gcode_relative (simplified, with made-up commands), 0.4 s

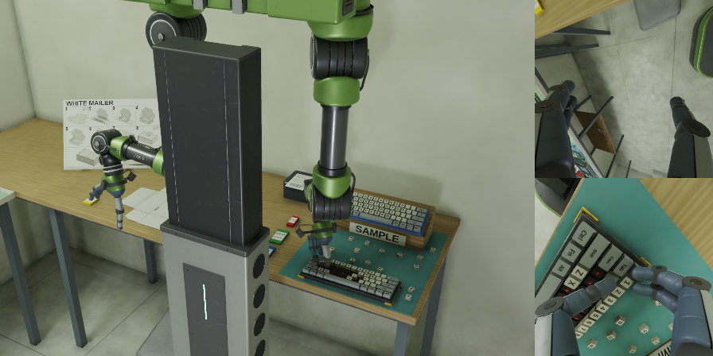R 313 -106 829, 6 7 -100, 70 71 10, 19, tips 0 -18 128, 12 18 131, -12 18 131. L 46 524 976, -4 36 -93, -27 -90 -33, 126, tips 0 75 145, 12 -74 147, -12 -74 147. Base. Camera -1126 -686 1933, 78 42 -47, 47 -88 0

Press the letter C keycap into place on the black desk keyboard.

T1 G91 G1 X63.7 Y18.6 Z10.5 A-2.2 B1.8 C6.9 S37.5
T1 M100 (thumb) 0.0 -10.6 1.1
T1 M100 (index) 0.0 6.4 0.1
T1 M100 (middle) 0.0 6.5 0.1
T2 G91 G1 X-0.4 Y-0.1 Z0.1
